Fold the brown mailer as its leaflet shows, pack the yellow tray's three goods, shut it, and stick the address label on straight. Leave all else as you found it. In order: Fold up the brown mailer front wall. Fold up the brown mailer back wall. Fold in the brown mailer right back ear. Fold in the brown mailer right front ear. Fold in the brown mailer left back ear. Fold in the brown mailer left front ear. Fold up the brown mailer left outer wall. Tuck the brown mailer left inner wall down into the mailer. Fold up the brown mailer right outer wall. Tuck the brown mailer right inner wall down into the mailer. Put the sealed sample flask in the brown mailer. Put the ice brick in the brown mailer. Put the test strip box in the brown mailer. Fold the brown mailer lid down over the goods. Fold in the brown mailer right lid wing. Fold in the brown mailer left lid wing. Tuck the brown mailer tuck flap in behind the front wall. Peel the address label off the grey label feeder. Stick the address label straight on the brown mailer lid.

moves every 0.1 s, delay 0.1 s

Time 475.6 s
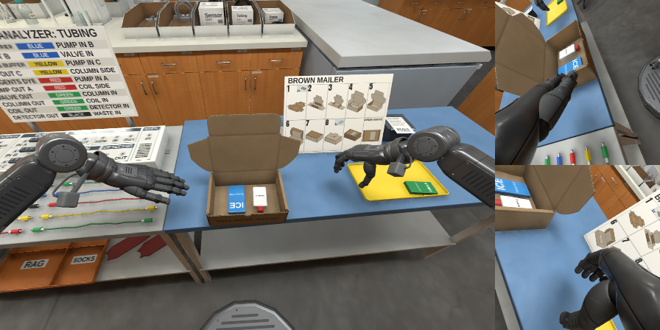C547 R583619352499600502439497579066t515507624i520587625m504587625r487588622l473589609e630572263 L433617324492600498406492468030t555396574i526356597m504347602r482355597l461380588e373582257 E497546

R539505510500519500500
R540503507500518499500
R545502505501515499500
R547503504501513500500
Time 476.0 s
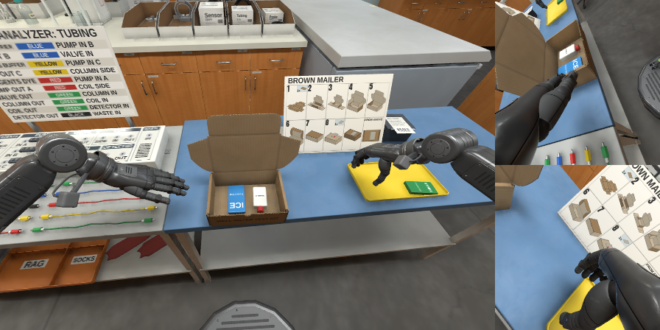C547 R598621356499600502461498592067t515506624i520587625m504587625r487588622l473590609e632570260 L433617324492600498406492468030t555396574i526356597m504347602r482355597l461380588e373582257 E497546

R549503504500511500500
R549502504500510499500
R549502504500509499500
R549504504500509500500
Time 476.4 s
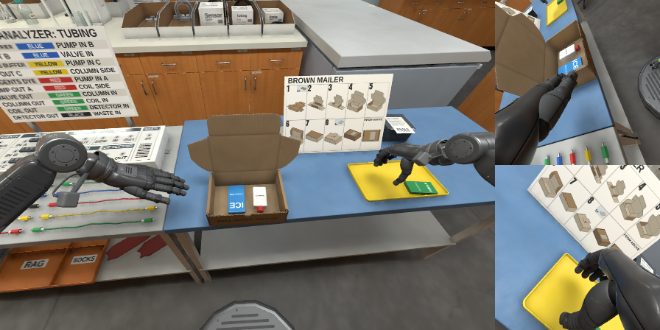C547 R618622358500600503475497597067t515506624i520587625m504587625r487588622l473590609e633568258 L433617324492600498406492468030t555396574i526356597m504347602r482355597l461380588e373582257 E497546

R548505505500510500500e499500503
R547506504500511500500
R548508504500512499500
R545512503500513499500
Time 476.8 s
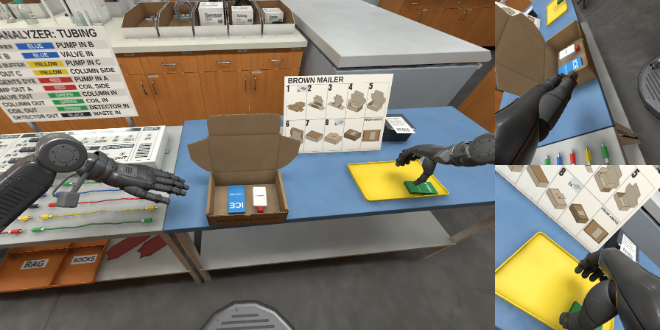C547 R637624360499600503489497599067t515506624i520587625m504587625r487588622l473590609e632569260 L433617324492600498406492468030t555396574i526356597m504347602r482355597l461379588e373582257 E497546

R537521503500512499500
R525528504500510499500
R512530504500506499500
R505525504
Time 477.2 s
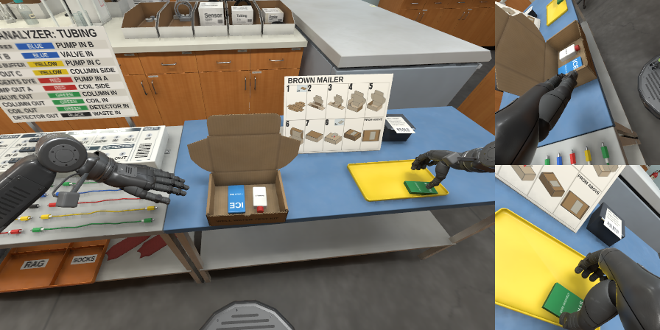C547 R650634361500600502504498600067t515506624i520587625m504587625r487588622l473590609e629574264 L433617324492600498406492468030t555396574i526356597m504347602r482355597l461379588e373582257 E497546

R500514502
hold
hold
hold
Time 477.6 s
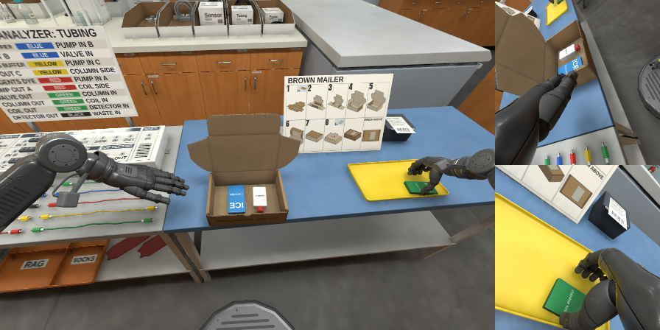C547 R651639362501600502505498600067t515506624i520587625m504587625r487588622l473590609e628576265 L433617324492600498406491468030t555396574i526356597m504347602r482355597l461379588e373582257 E497546

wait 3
R499498500
hold
R499498501 Ll500501501
Ll499498497
hold
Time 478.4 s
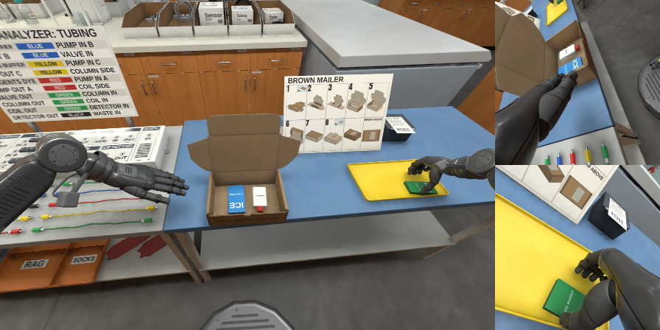C547 R651639362501600502505498600067t515506624i520587625m504587625r487588622l473590609e628576266 L433617324492600498406491468030t555396574i526356597m504347602r482355597l461380589e373582257 E497546

hold
R499500499
R498502498
R498504497 Ll500498497
R499504497500501500500
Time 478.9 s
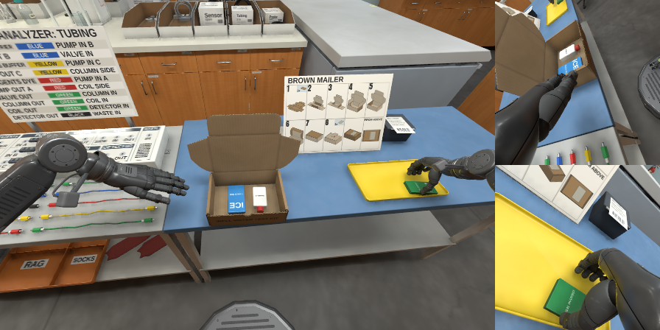C547 R651640362501600502505498600067t515506624i520587625m504587625r487588622l473590609e628577265 L433617324492600498406491468030t555396574i526356597m504347602r482355597l460379588e373582257 E497546

R500503498
R500502499
R500502500
R500502502
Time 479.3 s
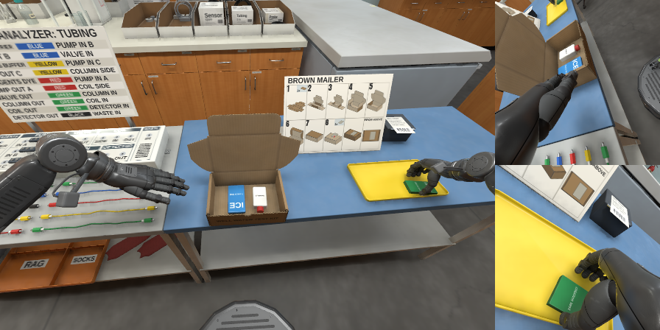C547 R651641362501600502506498600066t515506624i520587625m504587625r487588622l473590609e628577265 L433617324492600498406492468030t555396574i526356597m504347602r482355597l461380588e373582257 E497546

R499503502
R499502503
R500501503
R500499503
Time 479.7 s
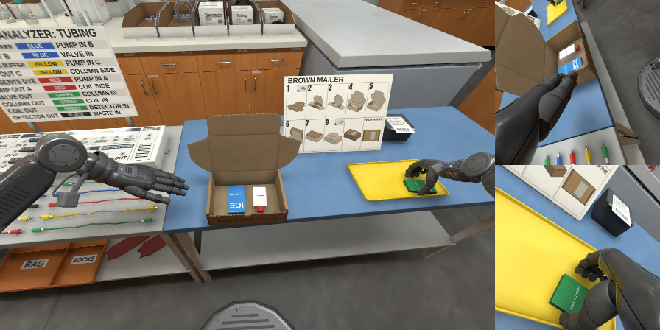C547 R651643363501600502506498600067t515506624i520587625m504587625r487588622l473590609e627578267 L433617324492600498406491468030t555396574i526356597m504347602r482355597l461380588e373582257 E497546

R500499503
hold
hold
hold
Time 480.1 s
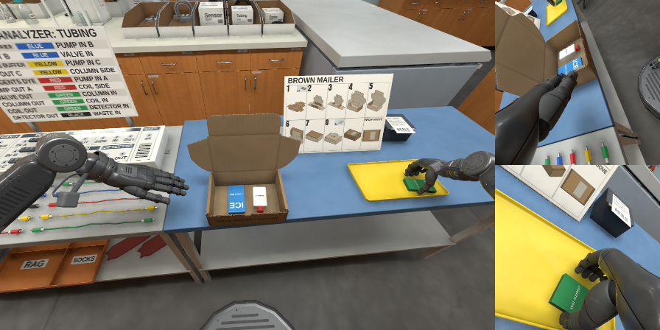C547 R651643364501600502506498600067t515506624i520587625m504587625r487588622l473590609e626579268 L433617324492600498406491468030t555396574i526356597m504347602r482355597l461380588e373582257 E497546

Rt500503500i501498500m500497500r500497500l500498500
Rt500505500i501496500m500495500r500495500l500496500
Ri500495500l500495500
R499498500t500505500i500495500m500496500r500495500l500495500
Rt500502500i500499500m500499500r500497500
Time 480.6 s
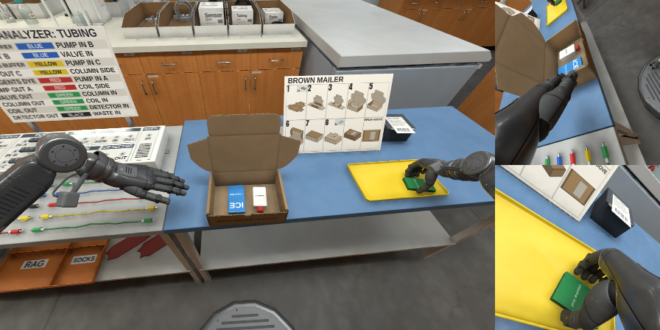C547 R651643364501600502506498600058t515510624i521583625m504583625r487583622l473585609e626579268 L433617324492600498406491468030t555396574i526356597m504347602r482355597l461379588e373582257 E497546

Rt500508500i500497500m500498500
Rt500501500i500499500m501500500
Rt500506500i500495500m500497500
Rt500501500i500497500r500497500l500497500
